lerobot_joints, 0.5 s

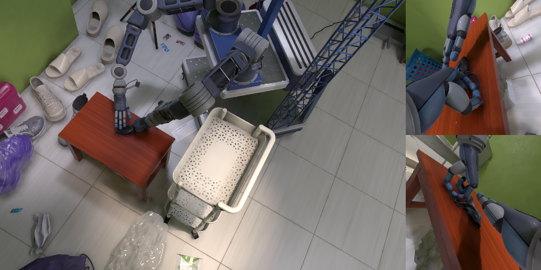R joints 23 108 63 71 -29 21 -81, 728 123 362, 2 32 -95, 22 92 31, 24, tips 47 87 62, 22 120 82, 4 127 88, -14 121 82. L joints 39 78 26 110 -1 -30 -50, 657 198 352, -5 1 -100, -98 21 5, 0, tips 15 -31 90, 16 -47 91, 5 -36 56, -8 -35 50. Torso joints 258. Camera 794 878 1842, -25 -35 -90, -95 28 16
{"right_j1.pos": 23.4, "right_j2.pos": 107.5, "right_j3.pos": 63.4, "right_j4.pos": 71.2, "right_j5.pos": -28.8, "right_j6.pos": 21.4, "right_j7.pos": -80.9, "right_grip.pos": 30, "right_thumb_x.pos": 46.7, "right_thumb_y.pos": 87.0, "right_thumb_z.pos": 62.1, "right_index_x.pos": 22.2, "right_index_y.pos": 120.3, "right_index_z.pos": 81.5, "right_middle_x.pos": 3.9, "right_middle_y.pos": 127.4, "right_middle_z.pos": 87.8, "right_ring_x.pos": -14.5, "right_ring_y.pos": 121.2, "right_ring_z.pos": 82.1, "left_j1.pos": 38.5, "left_j2.pos": 78.5, "left_j3.pos": 25.7, "left_j4.pos": 109.7, "left_j5.pos": -1.1, "left_j6.pos": -30.2, "left_j7.pos": -49.6, "left_grip.pos": 0, "left_thumb_x.pos": 14.8, "left_thumb_y.pos": -31.2, "left_thumb_z.pos": 90.0, "left_index_x.pos": 15.6, "left_index_y.pos": -46.9, "left_index_z.pos": 91.1, "left_middle_x.pos": 5.5, "left_middle_y.pos": -35.9, "left_middle_z.pos": 55.8, "left_ring_x.pos": -8.4, "left_ring_y.pos": -34.6, "left_ring_z.pos": 50.3, "t1.pos": 258.1}

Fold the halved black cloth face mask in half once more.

{"right_j1.pos": 23.4, "right_j2.pos": 107.5, "right_j3.pos": 63.4, "right_j4.pos": 71.2, "right_j5.pos": -28.8, "right_j6.pos": 21.4, "right_j7.pos": -80.9, "right_grip.pos": 30, "right_thumb_x.pos": 46.7, "right_thumb_y.pos": 87.0, "right_thumb_z.pos": 62.0, "right_index_x.pos": 22.2, "right_index_y.pos": 120.2, "right_index_z.pos": 81.6, "right_middle_x.pos": 3.9, "right_middle_y.pos": 128.7, "right_middle_z.pos": 85.5, "right_ring_x.pos": -14.4, "right_ring_y.pos": 121.3, "right_ring_z.pos": 82.0, "left_j1.pos": 38.5, "left_j2.pos": 78.4, "left_j3.pos": 25.7, "left_j4.pos": 109.8, "left_j5.pos": -1.1, "left_j6.pos": -30.2, "left_j7.pos": -49.6, "left_grip.pos": 9, "left_thumb_x.pos": 14.8, "left_thumb_y.pos": -25.6, "left_thumb_z.pos": 90.2, "left_index_x.pos": 14.8, "left_index_y.pos": -53.9, "left_index_z.pos": 91.0, "left_middle_x.pos": 5.5, "left_middle_y.pos": -36.8, "left_middle_z.pos": 62.5, "left_ring_x.pos": -8.4, "left_ring_y.pos": -33.5, "left_ring_z.pos": 55.3, "t1.pos": 258.1}
